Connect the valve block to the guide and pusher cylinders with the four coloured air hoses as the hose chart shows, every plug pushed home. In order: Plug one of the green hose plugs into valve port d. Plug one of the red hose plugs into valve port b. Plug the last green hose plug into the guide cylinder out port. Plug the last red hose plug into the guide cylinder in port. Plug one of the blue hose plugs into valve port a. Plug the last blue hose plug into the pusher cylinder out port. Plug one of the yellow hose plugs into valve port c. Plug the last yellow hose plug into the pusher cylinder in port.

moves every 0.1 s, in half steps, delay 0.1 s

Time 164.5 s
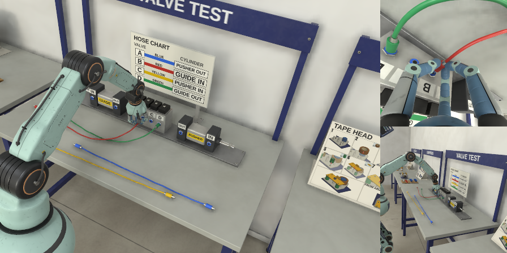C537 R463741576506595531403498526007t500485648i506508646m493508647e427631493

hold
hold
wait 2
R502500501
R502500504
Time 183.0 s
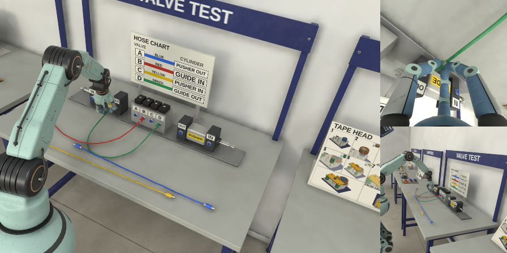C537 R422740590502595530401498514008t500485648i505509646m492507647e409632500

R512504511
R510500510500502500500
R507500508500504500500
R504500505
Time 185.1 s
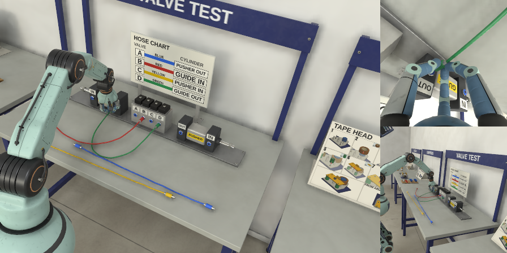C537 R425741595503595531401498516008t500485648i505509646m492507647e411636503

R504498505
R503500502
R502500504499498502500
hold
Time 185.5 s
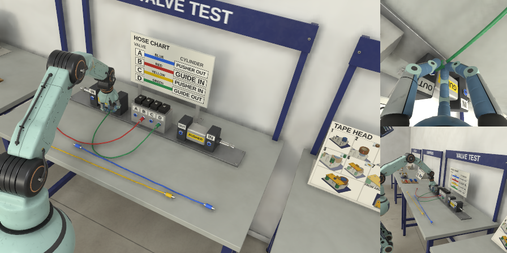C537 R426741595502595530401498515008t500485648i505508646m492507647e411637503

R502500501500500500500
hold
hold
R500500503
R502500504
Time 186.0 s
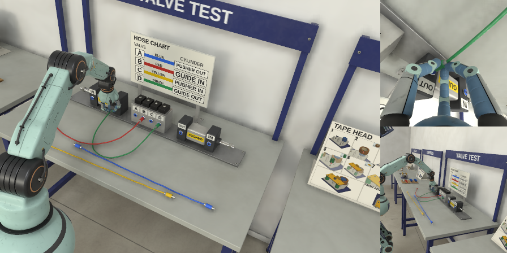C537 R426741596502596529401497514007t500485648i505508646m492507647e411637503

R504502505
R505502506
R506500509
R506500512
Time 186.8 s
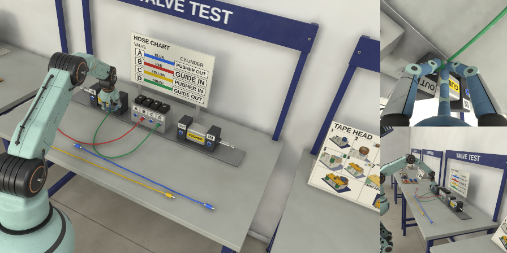C537 R427741597501596529401497514008t500486648i506509646m492508647e412639505

R506502515t500503498i498491497m505493497
R506500515t500505496i496485494m508488493
R508502513t500508495i492481491m510484492
Rt500512493i491480490m509482490
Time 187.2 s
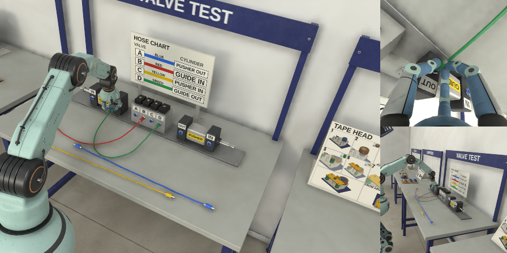C537 R427740598501596529401497514009t500484648i509509647m495507646e412640505

Rt500517492i491480490m509481489
Rt500521490m509481489
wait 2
R510506510
R512506511
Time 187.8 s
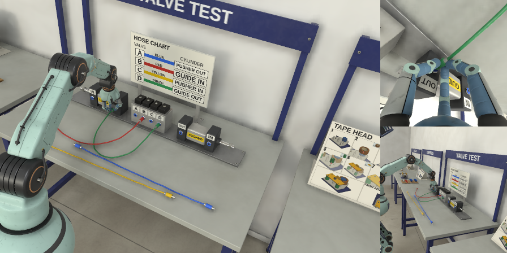C537 R427740598501596529401497514008t500484647i510508647m495506646e412640505

R513506512
hold
R512506514
hold
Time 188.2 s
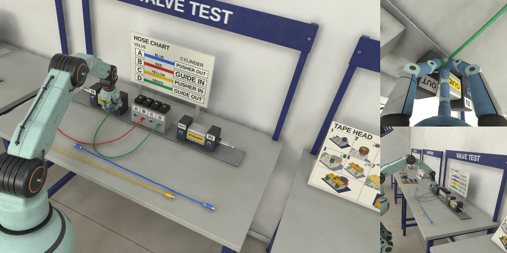C537 R427740599501596529401497515008t500485647i511508647m496506645e412641505

hold
R512506511
hold
R512504511
R510502513
hold
R509502512
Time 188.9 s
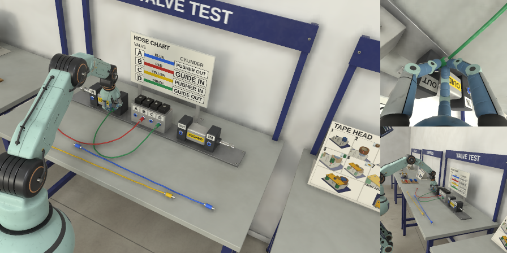C537 R427740599501596529401497515008t500486647i512508648m497506645e412641505

hold
R510504507
Rt500500501m497503502
hold
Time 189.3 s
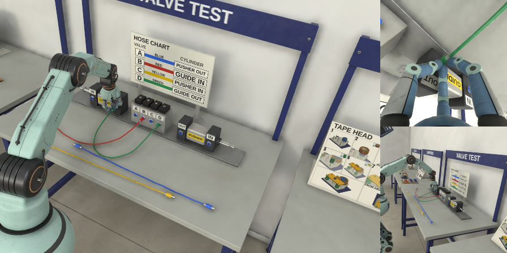C537 R427739599501596529401497515004t500489646i515508649m499499642e412640505

hold
hold
R506508505501500498500
R505508504502502497500t500502499
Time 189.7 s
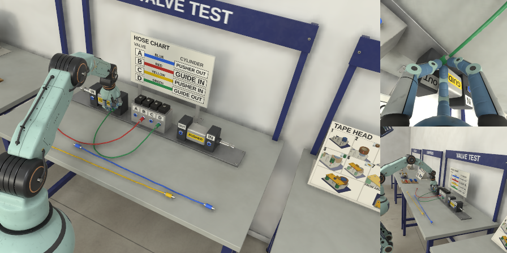C537 R427739599501596529401497515006t500488647i515508649m497502644e412640505

R502506501502504497500t500503499
R500506500502504497500t500504498
R497504498504506495500t500505498i487481489
R496504495504506495500
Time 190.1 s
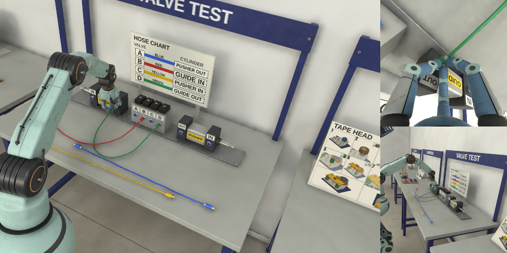C537 R427739599505595531402499518006t500487647i514506648m496502644e410638504

R495504494504506495500
R495502494502504497500
R498502493500504497500
R499502494
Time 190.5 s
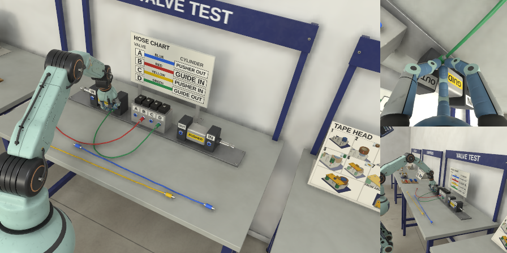C537 R426739598509594533402501522002t500486647i509501645m495502644e409636503

R500504500t500501500i492489493
R500504503500500500500i493491493m501500500
Ri493491493
hold
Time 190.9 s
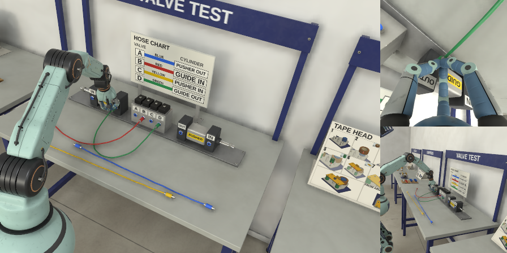C537 R425739598510594533403502523003t500486648i508494643m495502644e408635503

Rt500491499i502511504m494504502
Rt500490498i502512504
R500502500t500489499m495503502
Rt500486500i507517506
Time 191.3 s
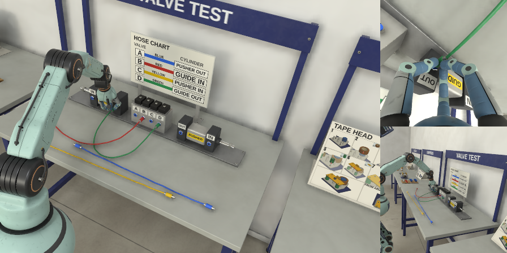C537 R426739598510594533403502523010t500477646i506500643m490505646e408636503

Ri510520507
Ri510520506
Ri504502502
Ri498491498
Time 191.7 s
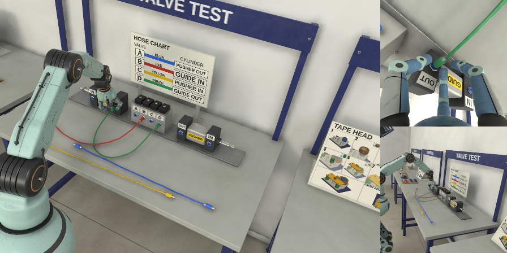C537 R426739598510594533403502523030t500466647i514519649m490506647e408636503

Ri496488497
Ri496491497
hold
hold
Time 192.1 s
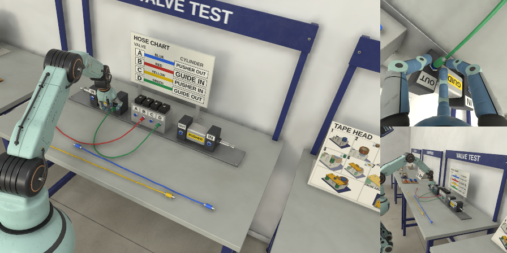C537 R426739598510594533403502523023t500466647i511507647m490506647e408636503

R498502499501502498500
R498506499502504497500
R498508499504506495500
R498508499504508495500
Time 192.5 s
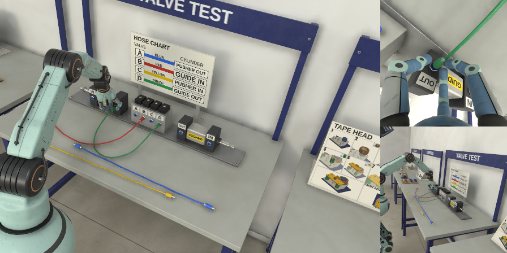C537 R425740598513593534403504525022t500466647i510506646m490506647e408635503

R498508499504508495500
R497508498504506495500
R498506499504504495500i500499501
R498504499502504497500
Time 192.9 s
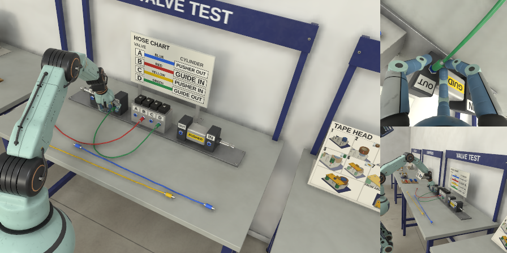C537 R425741597517592536405506530022t500466647i510506647m490506647e406635503

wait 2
Ri500500499
hold
Rt500510500i494497497m506496497
Rt500511502
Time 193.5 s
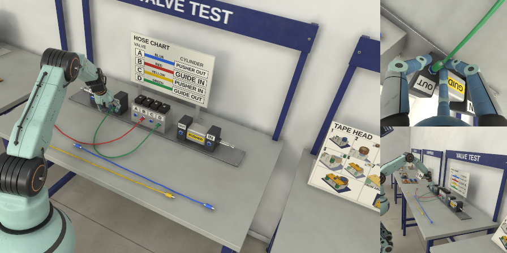C537 R425742597518591536405506531022t500466647i510506647m490506647e406635503

Rt500511502i494496497m506497497
Rt500513500i494496497m508496496
Rt500516498i496498498m511494495
Rt500517496i497498498m512494494
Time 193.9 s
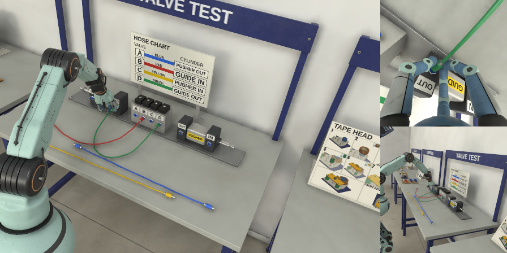C537 R425742597518591536405506531009t500478649i506504645m493504645e406635503

Rt500520493i495496497m512492493
Rt500524489i493492495m513490491
Rt500527486i490489493m513488490
Rt500528485i489486491m512486490
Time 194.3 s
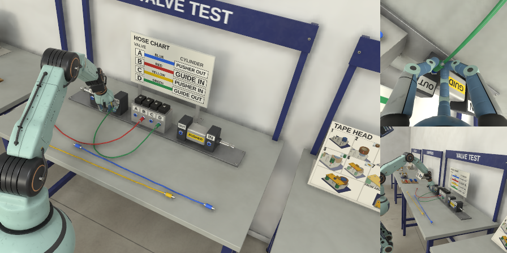C537 R425742597518591536405507532007t500482650i506506646m494506646e406635503

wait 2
R498504503
R499504504
R500502507
R501502508
R503502510t500511494i496493496m503493496
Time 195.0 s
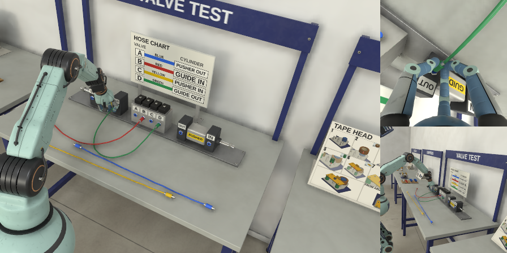C537 R425742597519591536405507532007t500482650i506506646m494506646e406636503

R503502512t500516491i493490494m505490494
R504500515t500520489i491486492m506487493
R505500516t500525486i490485491m507484491
R505500516t500527485i490484490m508481490
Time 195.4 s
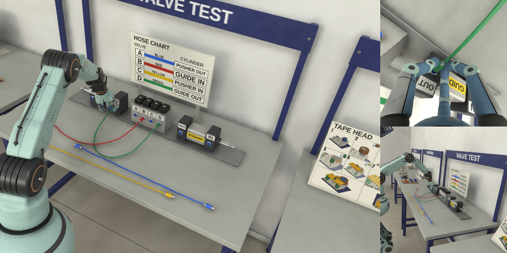C537 R426742598518592536405507532008t500481649i507506646m494506645e406637504

R505502514t500527484i490483489
R503500512
hold
hold
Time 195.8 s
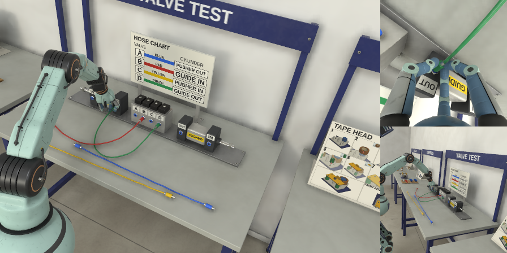C537 R426742599518592536405507532007t500481648i507505645m495505645e406637504

R505500514
hold
R506500515
R508500513
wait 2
R506500512
R504500511
R502500507
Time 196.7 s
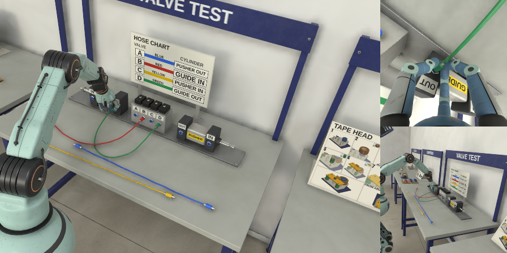C537 R426742599518592535405506532007t500482648i507505645m495506645e406637504

R502500501
R498500499
R498500496
R498500496
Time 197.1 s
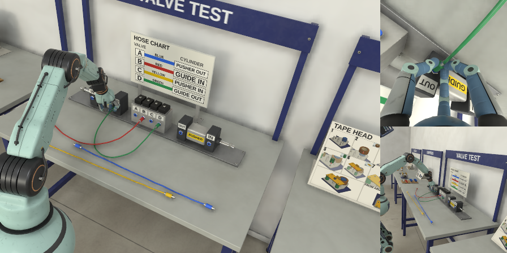C537 R426742598518591536405506532007t500481648i506505645m494505645e406636504

R496500495
hold
hold
Rt500495500i502501500m496502500
Rt500491497i504502500m493504500
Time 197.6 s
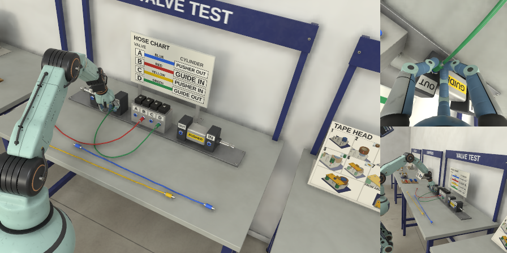C537 R426742598518591537405506531007t500481648i506505645m493505645e406636503

Rt500491497i505503500
Rt500491496i505502500m494504499
Rt500487500i501500500m500500501
Rt500492501i499498501m502498501
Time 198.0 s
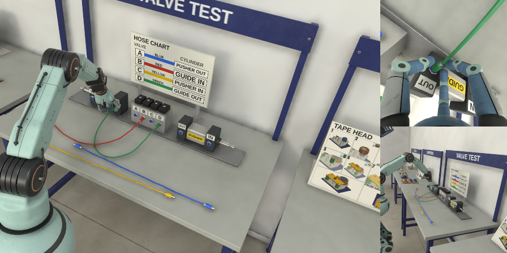C537 R425742598518591536405506531023t500470644i511507645m487509645e406635503

Rt500497502m503497501
Rt500502502i498498502m503498501
Rt500502501
hold
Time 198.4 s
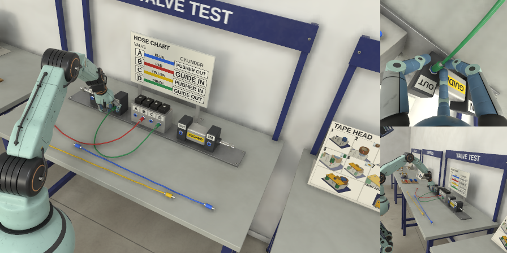C537 R425742598518591536405506531023t500465647i509506646m489507647e406635503

Ri498498500
Ri497498499
hold
R498498499i497498498
R496496499i498498497
R492490497
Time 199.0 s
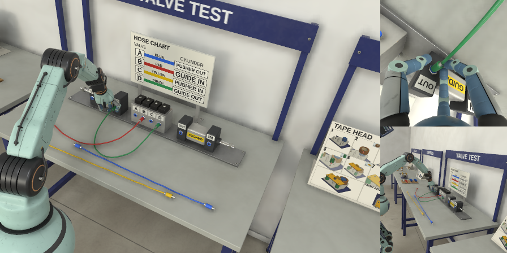C537 R425741597518591536405506531020t500465647i507504646m490506647e406635503

R493486492i501499498
R493482490i502501501
R493480490t500501500i502502502
R493482492
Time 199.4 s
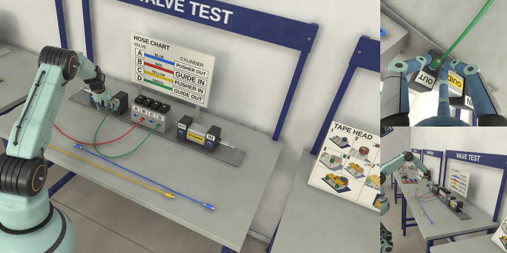C537 R423737595518591537405506531021t500466647i508504645m490506647e405631501

R496484495
R500486497i500500501
R498492499
hold
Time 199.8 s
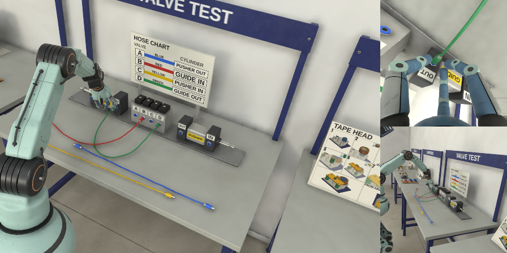C537 R423735595518591536405506531021t500466647i508505647m490506647e405630499

R500498500
hold
hold
R489496494500496503500
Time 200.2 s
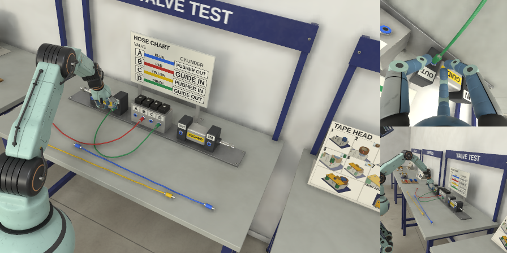C537 R423734595518591536405506531021t500466647i508505647m490506647e405629499

R477490490499492504500
R462484487498488506500
R449482484498484509500
R436488482500476507500
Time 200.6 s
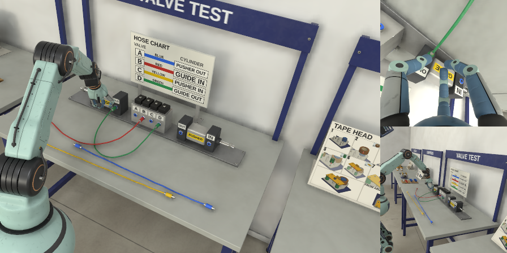C537 R415731592511592537403502523021t500466647i508505647m490506647e403625496

R428496483499472504500
R427502490498470503500
R428504496497470500500
R433506499497470500500
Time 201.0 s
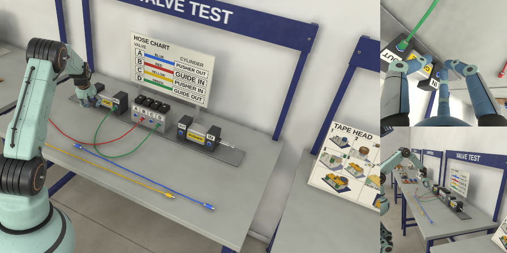C537 R399731589501593537400501501021t500466647i508505647m490506647e398623495

R436506502497468500500
R436508502499468502500
R438508503499470502500
R439508504497470500500
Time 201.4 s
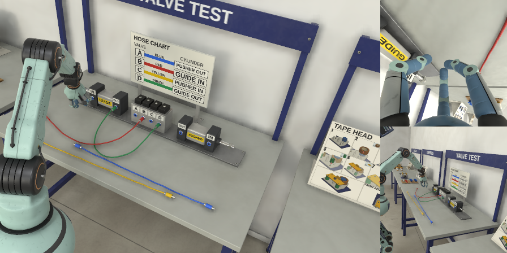C537 R384733589492593535403500477021t500466647i508505647m490506647e394625496

R439510504497468500500
R436512505497468500500
R438514506497470500500
R438516506500470500500
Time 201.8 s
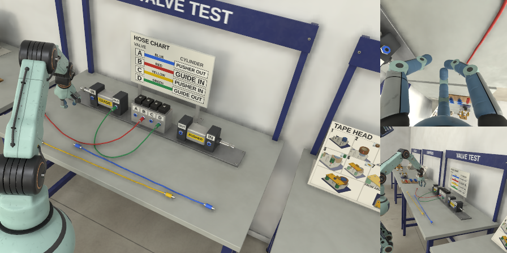C537 R370735590485594530411500455021t500466647i508505647m490506647e390628499

R435516506500468500500
R432520507497470500500
R433526509496472499500
R431532508498472499500
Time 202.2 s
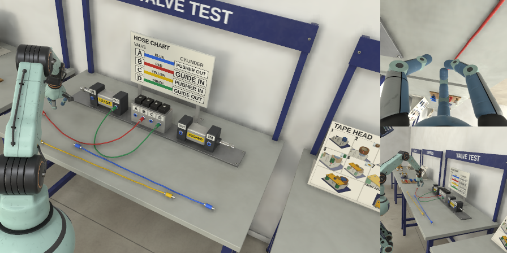C537 R355740591479595524423500436021t500466647i508505647m490506647e384635504

R434534508498474499500
R441534508498480499500
R453530509498484499500
R467524507498488499500
